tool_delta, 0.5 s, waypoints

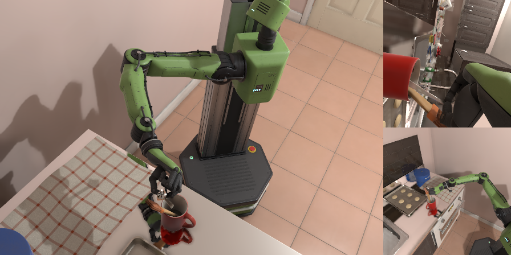R 1 935 529, -16 33 -93, 93 -27 -25, 0, tips 17 37 107, 19 50 108, 6 45 63, -10 44 55. Camera 2000, 6 76 65, 100 -9 0

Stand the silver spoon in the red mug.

R533497506495501500501t502506496i500497498m500500500r500500500
